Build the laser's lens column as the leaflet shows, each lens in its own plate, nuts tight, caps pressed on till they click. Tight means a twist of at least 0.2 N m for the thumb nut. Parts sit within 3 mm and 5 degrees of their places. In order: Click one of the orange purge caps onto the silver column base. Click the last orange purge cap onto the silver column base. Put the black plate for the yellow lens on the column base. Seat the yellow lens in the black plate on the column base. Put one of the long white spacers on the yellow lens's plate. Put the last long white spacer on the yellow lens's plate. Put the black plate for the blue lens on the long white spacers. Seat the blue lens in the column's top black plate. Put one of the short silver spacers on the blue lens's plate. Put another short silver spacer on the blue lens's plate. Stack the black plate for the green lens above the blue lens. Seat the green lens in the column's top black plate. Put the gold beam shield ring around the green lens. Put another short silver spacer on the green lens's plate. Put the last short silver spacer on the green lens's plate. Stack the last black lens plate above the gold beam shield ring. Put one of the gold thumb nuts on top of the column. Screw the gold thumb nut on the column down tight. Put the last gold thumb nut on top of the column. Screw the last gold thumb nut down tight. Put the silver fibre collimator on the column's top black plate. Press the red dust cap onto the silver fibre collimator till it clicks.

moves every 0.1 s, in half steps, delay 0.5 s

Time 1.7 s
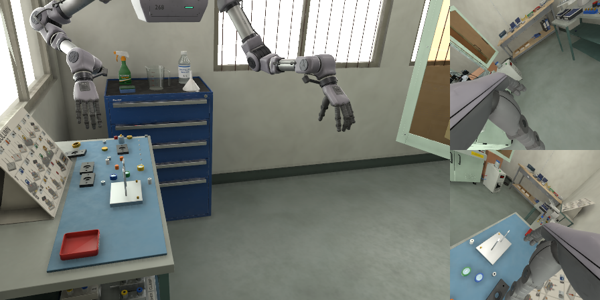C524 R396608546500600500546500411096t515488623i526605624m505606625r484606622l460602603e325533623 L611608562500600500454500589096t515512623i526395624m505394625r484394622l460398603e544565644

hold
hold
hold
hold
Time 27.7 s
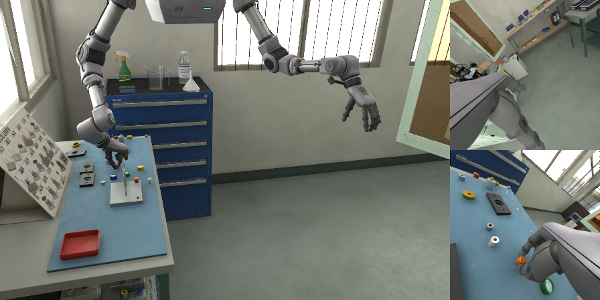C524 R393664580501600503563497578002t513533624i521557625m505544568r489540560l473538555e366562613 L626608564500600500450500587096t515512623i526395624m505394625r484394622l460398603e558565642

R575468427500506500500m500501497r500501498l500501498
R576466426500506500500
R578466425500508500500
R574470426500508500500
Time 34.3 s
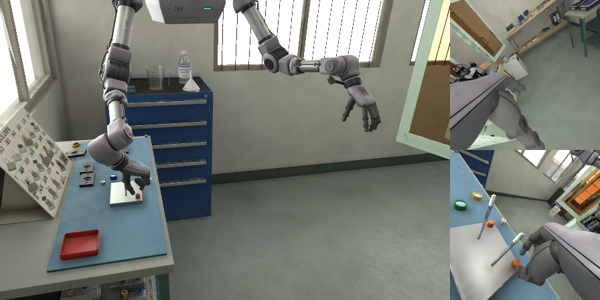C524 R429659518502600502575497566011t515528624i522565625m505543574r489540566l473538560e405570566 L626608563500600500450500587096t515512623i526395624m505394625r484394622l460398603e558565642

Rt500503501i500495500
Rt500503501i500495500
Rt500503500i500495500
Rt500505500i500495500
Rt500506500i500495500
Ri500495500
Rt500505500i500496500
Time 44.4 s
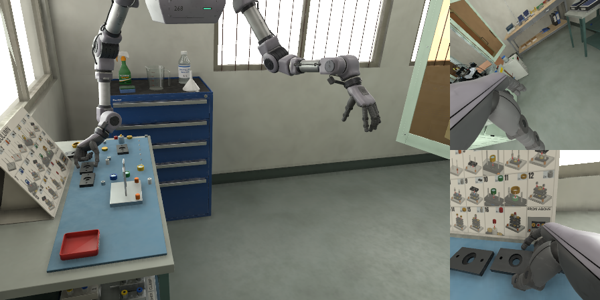C524 R360669583515578439401507485034t515513625i523579626m505543574r489540566l473538559e374557641 L626608563500600500450500587096t515512623i526395624m505394625r484394622l460398603e558565642

Rt501521496i498479494m500500497r500500497l500500497
Rt502530493i498472491
Rm500500497r500500497
Rt504530493i498471491m500500497r500500497l500500498
Rm500500497l500500498
Rm500500497r500500497l500500498
R500498500500500500500m500500497r500500497l500501498
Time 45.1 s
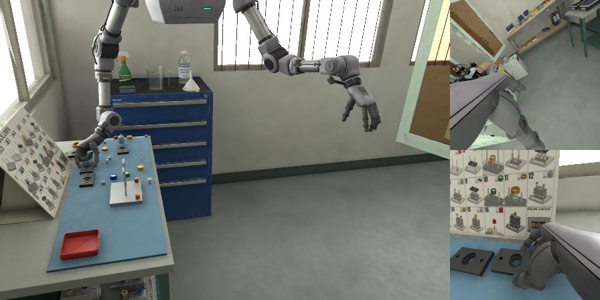C524 R360669583515578439401507485029t514515624i523573625m505544572r489540564l473538557e374557641 L626608563500600500450500587096t515512623i526395624m505394625r484394622l460398603e558565642

R500490500
R500478500499502498500m500500497r500501497l500501498
R500474500492510491500
R498476501485518483500
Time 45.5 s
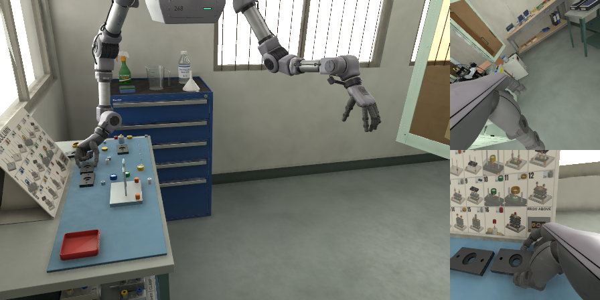C524 R360669583515578439401507485028t514515624i523573626m505544568r489540561l473538555e374557641 L626608563500600500450500587096t515512623i526395624m505394625r484394622l460398603e558565642

R502478499480522479500t507530493m500501498r500501499l500501499
R502478499479524478500
R504478495481524477500
R505480492481526477500
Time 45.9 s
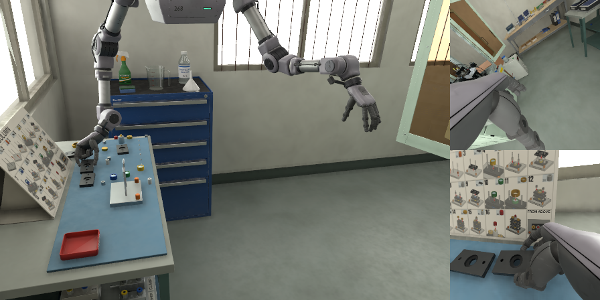C524 R360666583515577438401510488028t513516624i523573626m505544565r488541557l473539552e372555644 L626608563500600500450500587096t515512623i526395624m505394625r484394622l460398603e558565642

R505482490481524477500
R507484489479524478500
R508484483479524478500
R510486482482524478500
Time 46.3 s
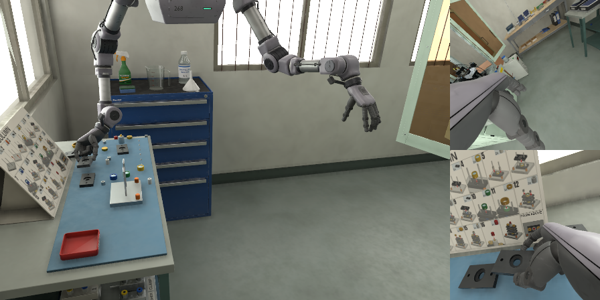C524 R361660582514563424404527504029t514515624i523573626m505545563r488542556l472540551e372553646 L626608563500600500450500587096t515512623i526395624m505394625r484394622l460398603e558565642

R510486482482524478500
R508486483481526477500
R510486482479524478500
R510486482479524478500
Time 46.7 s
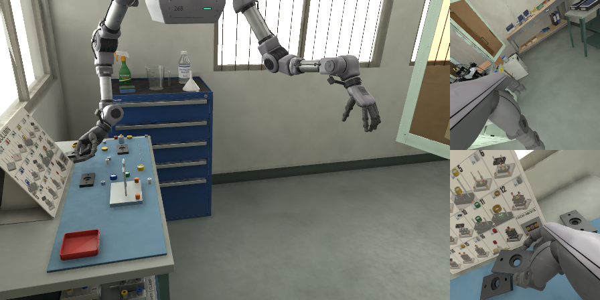C524 R362656579509551414410542515029t514515624i523573626m505545563r488542556l472540551e372552647 L626608563500600500450500587096t515512623i526395624m505394625r484394622l460398603e558565642

R511484484481524477500
R511484484481524477500
R511484484482524478500
R511484484479526478500
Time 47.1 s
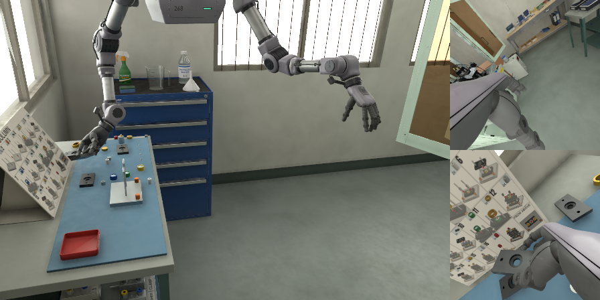C524 R364653574499535406424560523029t514516624i523573626m505545563r488542556l472540551e373553647 L626608563500600500450500587096t515512623i526395624m505394625r484394622l460398603e558565642

R509486487479524478500
R506488491481524477500
R506490494481524477500
R507490493481524477500
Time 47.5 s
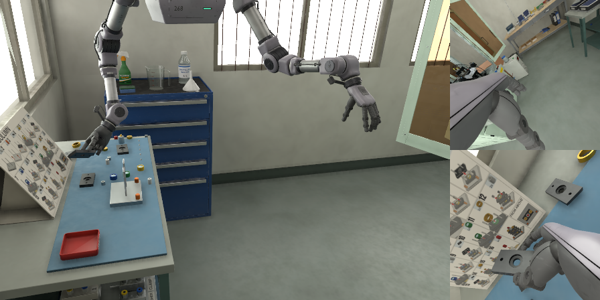C524 R365649571487524404440575526029t514516624i523573626m505545563r488542556l472540551e374553648 L626608563500600500450500587096t515512623i526395624m505394625r484394622l460398603e558565642

R507490493481522477500
R506488494481524477500
R506488494481524477500
R506488494481522477500
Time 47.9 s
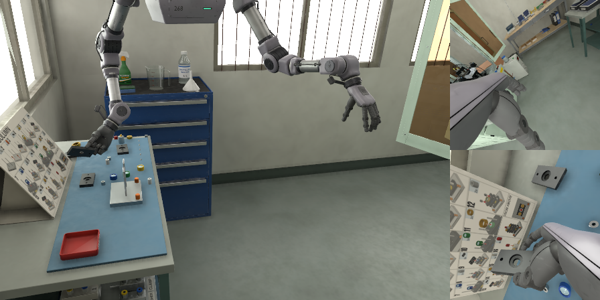C524 R366646569473513405458588524029t514516624i523573626m505545563r488542556l472540551e376554648 L626608563500600500450500587096t515512623i526395624m505394625r484394622l460398603e558565642

R506488494481522477500
R507488496481524477500
R508488495482524478500
R508488495481524477500
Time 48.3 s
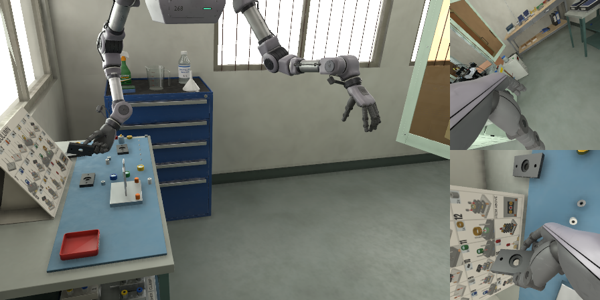C524 R367644568459506409476595517029t514516624i523573626m505545563r488542556l472540551e377554649 L626608563500600500450500587096t515512623i526395624m505394625r484394622l460398603e558565642

R508488495481524477500
R508488495481522477500
R508486495481522477500
R508484495482522476500t506530493i497471490r500501500l500500499
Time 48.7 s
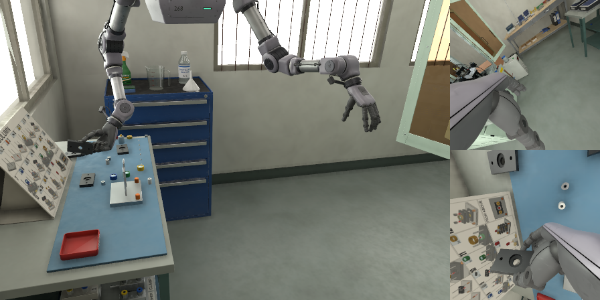C524 R368641567445502416495600506029t514516624i523573626m505545563r488542556l472540551e378555649 L626608563500600500450500587096t515512623i526395624m505394625r484394622l460398603e558565642

R511486495482522476500
R511486495481524477500
R511486495481524477500
R511486495481524477500
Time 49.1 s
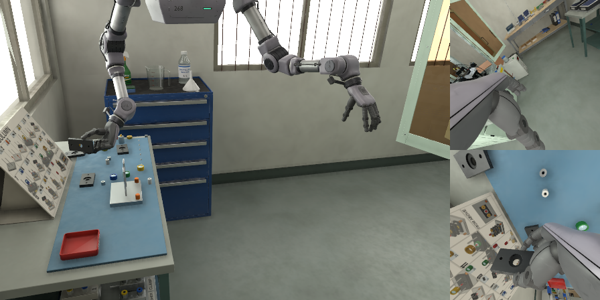C524 R369638567432502427512599491029t515516624i523573626m505545563r488542556l472540551e379555650 L626608563500600500450500587096t515512623i526395624m505394625r484394622l460398603e558565642

R511484495481522477500
R513484494481522477500
R511486495481522477500
R513486494482524476500
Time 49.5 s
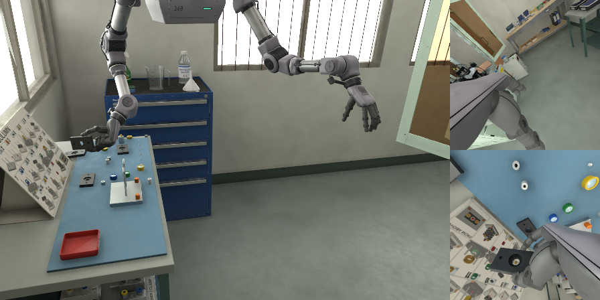C524 R371635566420507441528592473029t516515624i523573626m505545563r488543556l472540551e380554651 L626608563500600500450500587096t515512623i526395624m505394625r484394622l460398603e558565642

R511486495482524476500
R512484493481522477500
R513484494481522477500
R513484494481524477500
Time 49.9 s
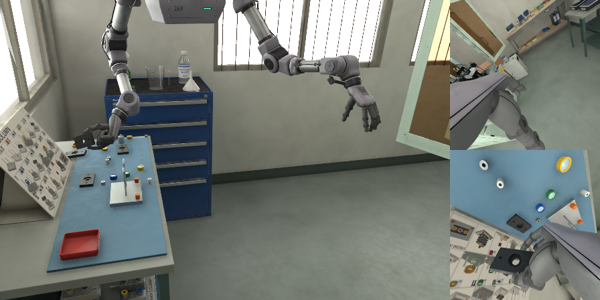C524 R373633566413514452537582457029t516515624i523573626m505545563r488543556l472540551e381554652 L626608563500600500450500587096t515512623i526395624m505394625r484394622l460398603e558565642

R515484493481524477500
R516484492482522476500
R518482491481522474500t503530492
R517482489481522477500
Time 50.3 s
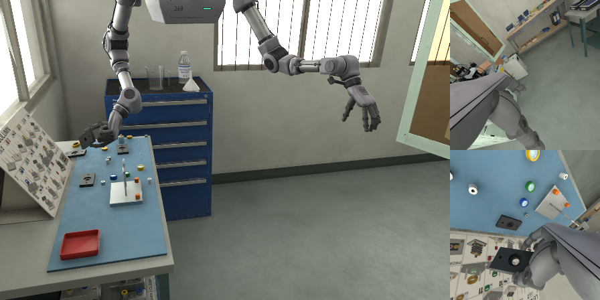C524 R376630565410524465542568440029t516515624i523573626m505545563r488543556l472540551e382554653 L626608563500600500450500587096t515512623i526395624m505394625r484394622l460398603e558565642

R515484490481522477500
R518484491481524474500
R516484492482524476500
R517484489481522477500
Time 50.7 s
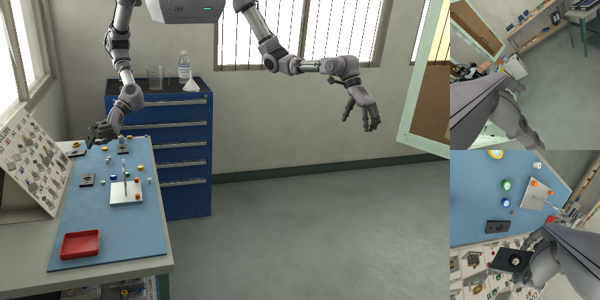C524 R379627564410537476541551424029t516515624i523573626m505545563r488543556l472540551e383554654 L626608563500600500450500587096t515512623i526395624m505394625r484394622l460398603e558565642

R517484489481522477500
R515484490482522476500
R515484490482522476500
R515484490482524476500
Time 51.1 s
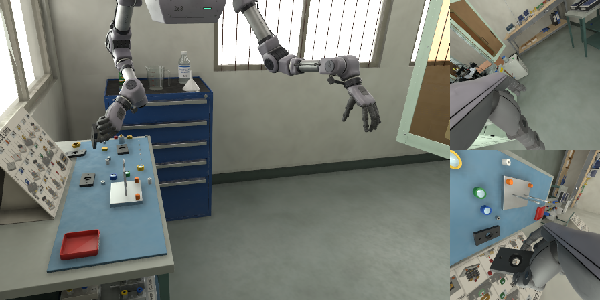C524 R383624562415550485535533412029t515516624i523574626m505545563r488543556l472540551e385554654 L626608563500600500450500587096t515512623i526395624m505394625r484394622l460398603e558565642

R517484489480524475500
R519484488480522475500
R519484488482522476500
R518484487482522476500
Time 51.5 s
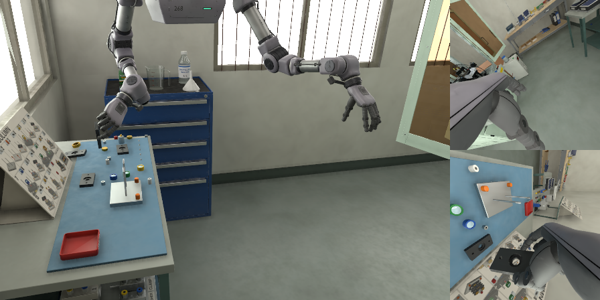C524 R386622560423563491524515404029t515516624i523574626m505545563r488543556l472540551e386555655 L626608563500600500450500587096t515512623i526395624m505394625r484394622l460398603e558565642

R518484487482524476500
R518484487482522476500
R517484485481522474500
R515486486482522476500
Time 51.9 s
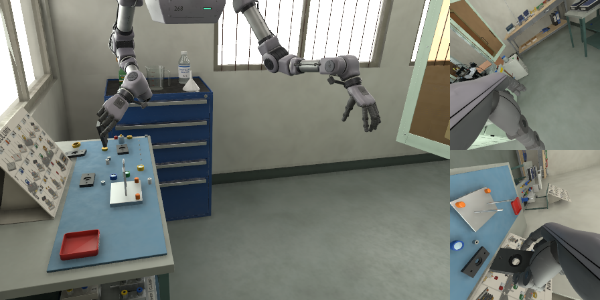C524 R391619558435575493508499400029t515516624i523574626m505545563r488543556l472540551e388556655 L626608564500600500450500587096t515512623i526395624m505394625r484394622l460398603e558565642

R517488485482524476500
R518488487481524474500
R515490486480522475500
R513494487482520478500
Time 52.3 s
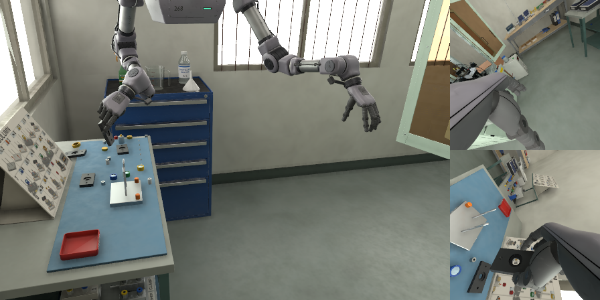C524 R395616555449585493490485402029t515516624i523573626m505545563r488543556l472540551e390557655 L626608563500600500450500587096t515512623i526395624m505394625r484394622l460398603e558565642

R509496492489512486500
R503498498497504495500
hold
hold
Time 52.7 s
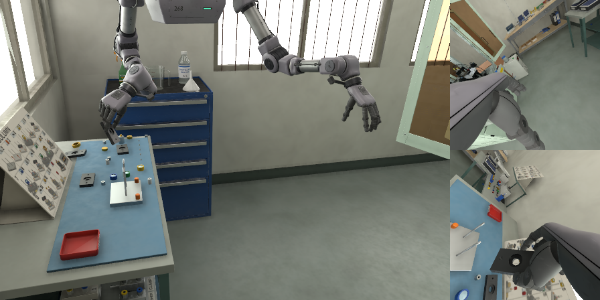C524 R399614552464592488470476408029t515516624i523573626m505545563r488543556l472540551e393558654 L626608563500600500450500587096t515512623i526395624m505394625r484394622l460398603e558565642

R506500494494510490500
R511500488485520479500
R515502483481522474500
R515504483481522474500
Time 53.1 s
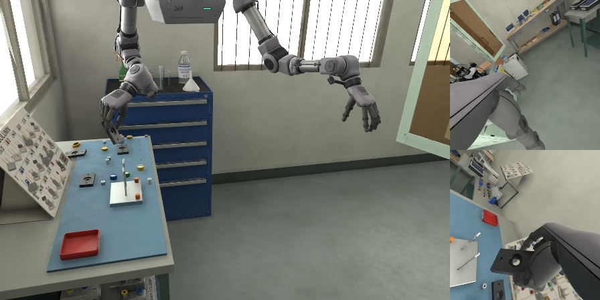C524 R400614551469594485463474411029t515516624i523573626m505545563r488543556l472540551e393558654 L626608563500600500450500587096t515512623i526395624m505394625r484394622l460398603e558565642

R514508482482522476500
R513512483482524476500
R513514483483524473500
R513516483483522473500
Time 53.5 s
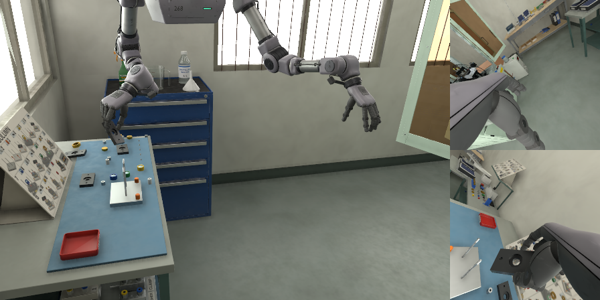C524 R402614549478596480450472418029t515516624i523573626m505545563r488543556l472540551e395560653 L626608563500600500450500587096t515512623i526395624m505394625r484394622l460398603e558565642

R512520481482522476500
R510522482482522476500
R513520483482522476500
R511520484482522476500
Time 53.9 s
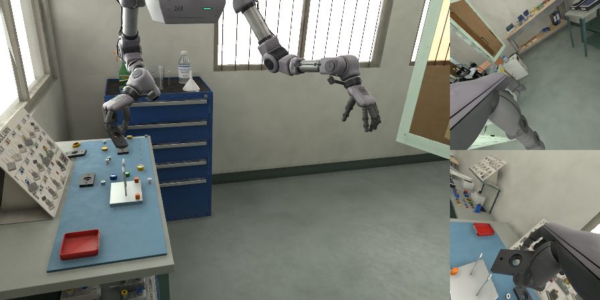C524 R406617544494595469430474433029t514516624i523573626m505545563r488543556l472540551e396562650 L626608563500600500450500587096t515512623i526395624m505394625r484394622l460398603e558565642

R511522484481524474500
R511522484483524473500
R510524486483522473500
R509524487482522476500
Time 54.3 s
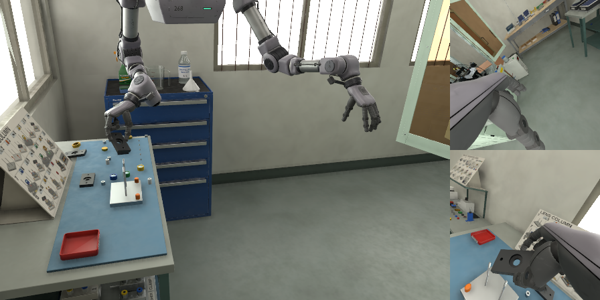C524 R409621540505590457416480449029t514516624i523573626m505545563r488543556l472540551e398565647 L626608563500600500450500587096t515512623i526395624m505394625r484394622l460398603e558565642

R506528491482522476500
R506528494482522476500
R502530499482522476500
R500528500486520478500t506530493
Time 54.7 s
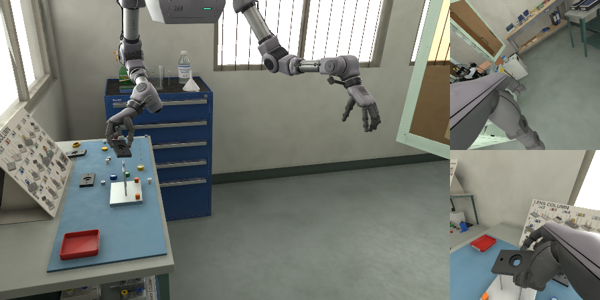C524 R412625536512583445407490464029t514516624i523573626m505545563r488543556l472540551e400567644 L626608563500600500450500587096t515512623i526395624m505394625r484394622l460398603e558565642

R500522500492512486500
R502516499
hold
hold
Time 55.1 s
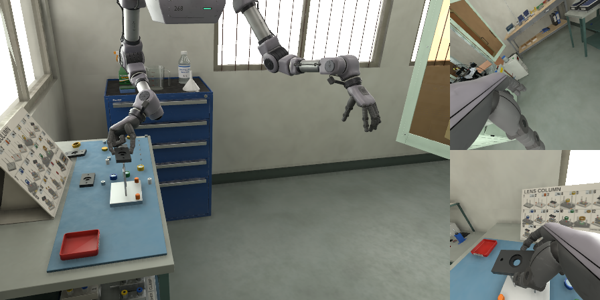C524 R413632535516571431402505482028t514516624i523573626m505545563r488543556l472540551e401569641 L626608563500600500450500587096t515512623i526395624m505394625r484394622l460398603e558565642

hold
R498500501
hold
hold
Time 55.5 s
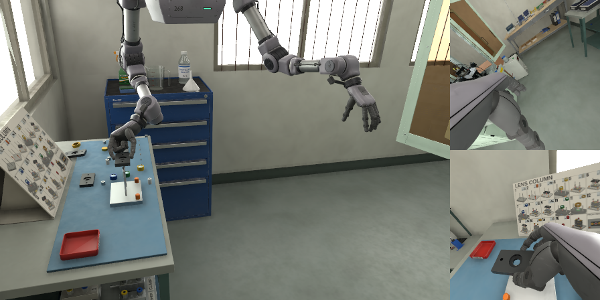C524 R413635534517569429401509485029t515516624i523573626m505545563r488543556l472540551e401569640 L626608563500600500450500587096t515512623i526395624m505394625r484394622l460398603e558565642

hold
R501500502503500501500
R502502503506500501500
R502506503508500502500
R500508500
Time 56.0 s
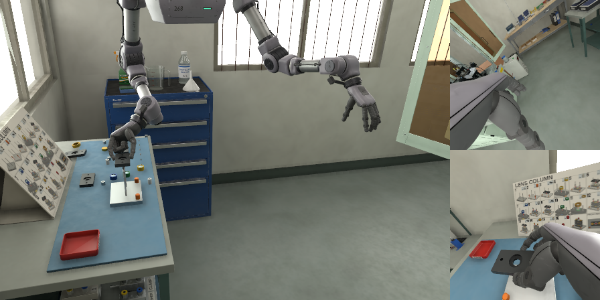C524 R413635534517569429401509485029t515516624i523573626m505545563r488543556l472540551e401569640 L626608563500600500450500587096t515512623i526395624m505394625r484394622l460398603e558565642

R499510498
R498510501
R500508500
R500508500
R500510500
